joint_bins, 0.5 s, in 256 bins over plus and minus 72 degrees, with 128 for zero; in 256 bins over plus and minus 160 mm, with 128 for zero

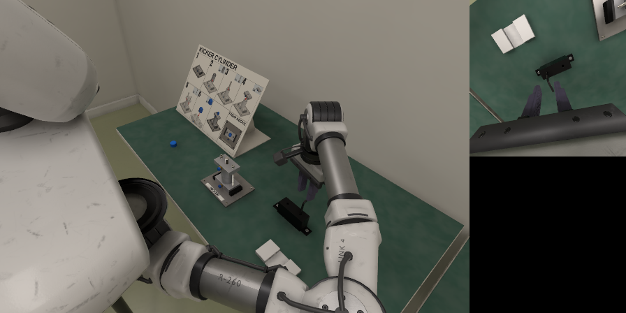R joints 67 103 -73 118 -72 98 -119, 646 -42 141, 3 -2 -100, 13 99 -1, 26. Torso joints 579. Base. Camera 231 -327 669, 42 62 -66, 83 -55 1

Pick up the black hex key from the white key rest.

127 125 126 127 127 129 110 60 127 128 128 128
